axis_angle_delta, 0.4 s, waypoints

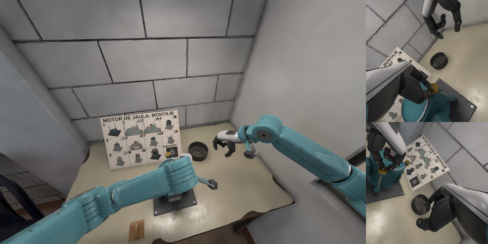R 469 -187 987, 0 1 -100, 75 66 0, 23, tips 15 20 124, 15 74 126, 6 43 74. L 387 -24 956, 0 1 -100, -100 7 0, 0, tips 11 -41 122, 16 -55 124, 7 -45 63. Base. Camera 135 -2 1432, 77 -3 -63, -4 -100 0

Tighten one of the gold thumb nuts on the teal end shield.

right position: 0.0 -0.1 0.0; rotation: 0.98 -0.20 -0.01 0.1; gripper: 2.3; thumb: 0.0 0.0 0.0; index: 0.0 0.0 0.0; middle: 0.0 0.0 0.0
left position: -0.3 -0.6 -0.1; rotation: -0.59 0.17 -0.79 0.8; thumb: 0.6 -1.0 -0.3; index: 0.2 1.3 -0.6; middle: 0.0 0.0 0.0
base: 0.0 0.0 0.0
